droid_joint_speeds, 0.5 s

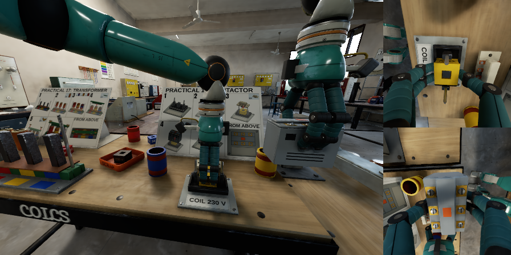R joints 96 48 -65 96 91 -96 -121, 489 -100 168, 0 0 -100, -99 -16 0, 51, tips 0 -34 145, 12 34 146, -12 34 146. L joints 98 42 -88 90 -88 74 76, 492 72 48, -2 0 -100, 99 14 -2, 37, tips 0 26 145, 12 -28 146, -12 -28 146. Torso joints 456. Base. Camera 196 27 249, 92 28 -27, 29 -96 0

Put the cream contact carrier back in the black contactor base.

[0.00, 0.00, 0.00, 0.00, 0.00, 0.00, 0.00, 0.71, 0.000, 0.000, 0.000, 0.000, -0.001, -0.002, 0.000, 0.000, 0.000, -0.01, -0.01, 0.00, -0.01, -0.01, -0.01, 0.00, 0.68, 0.000, 0.065, 0.025, 0.000, -0.056, 0.016, 0.000, -0.056, 0.016, 0.000, 0.000, 0.000, 0.000]
